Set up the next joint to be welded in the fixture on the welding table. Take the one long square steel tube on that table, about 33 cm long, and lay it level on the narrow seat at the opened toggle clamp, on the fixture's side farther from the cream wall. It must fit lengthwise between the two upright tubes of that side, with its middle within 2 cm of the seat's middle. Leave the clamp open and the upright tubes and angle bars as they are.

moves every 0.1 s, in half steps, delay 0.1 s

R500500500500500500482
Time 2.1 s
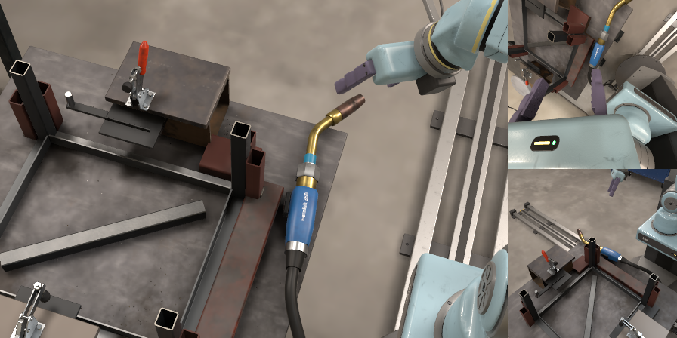C560 R548700399458588521587532538072e582613319

R490502498500498500500
R476502496502496501500
R450506493504490502500
R424514488505482502500
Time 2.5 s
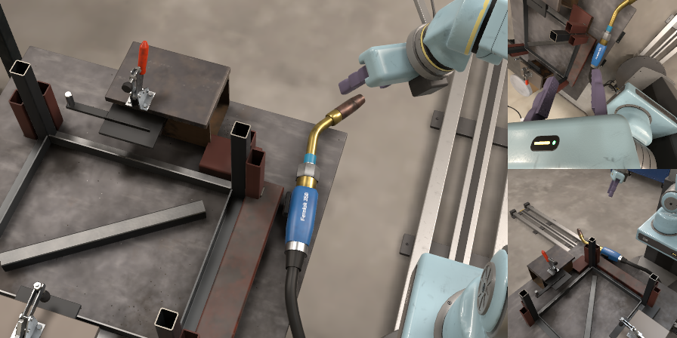C560 R544701398457588521586532540054e582613319

R405520487507474503500
R400522484511470505500
R398526483513466506500
R404528484513466506500
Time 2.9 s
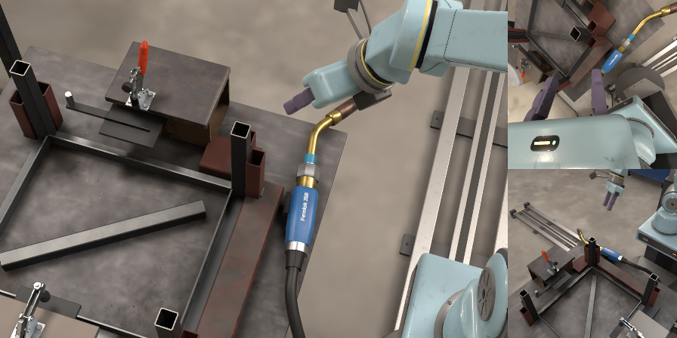C560 R524705395451585518575531558054e583613329

R410530486511466505500
R414532486511464505500
R419534486513464506500
R421534487513464506500e481526599
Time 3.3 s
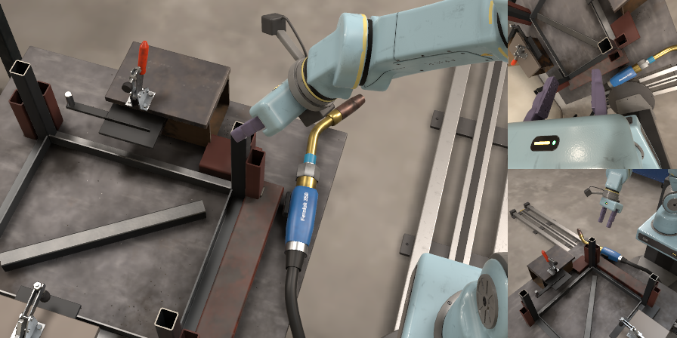C560 R505712392445583511556527578054e582614347

R422536488513466506500e474532598
R424538488513466506500e467538590
R427538487511466505500e460542581
R429540488511464505500
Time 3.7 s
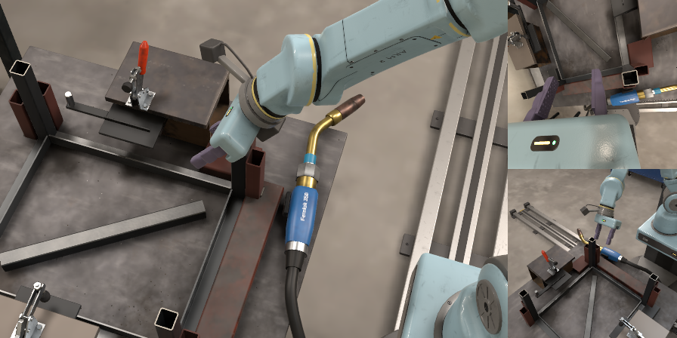C560 R488720389440580504533521592054e575621367

R429544488513464506500
R431546487513466506500
R428552486512466503500
R427558487512466503500
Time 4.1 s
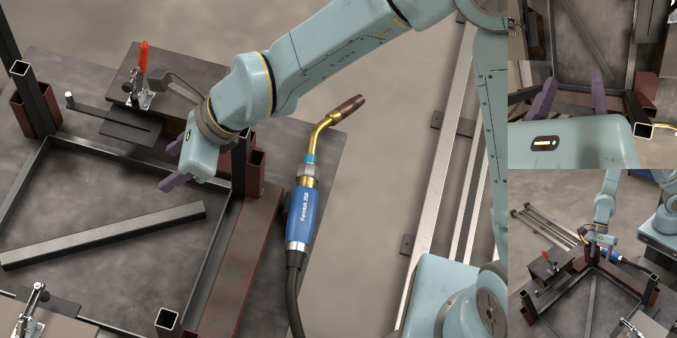C560 R473730386437578494507513599054e564632382

R427562487511466505500
R426568489511468505500
R429576488509472504500
R433580488509474504500
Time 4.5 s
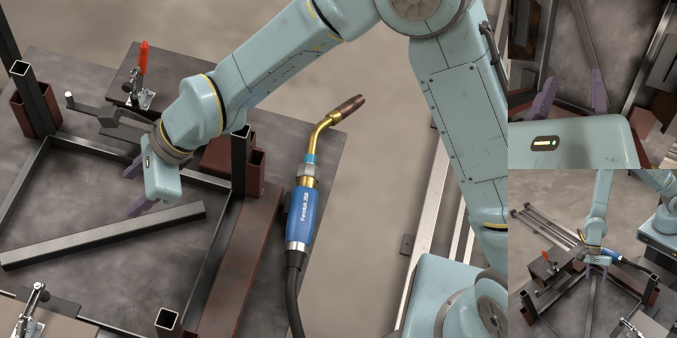C560 R456745384438577485482504598054e548646392

R444578493507482503500
R453574492504490502500
R469558495
R484540497
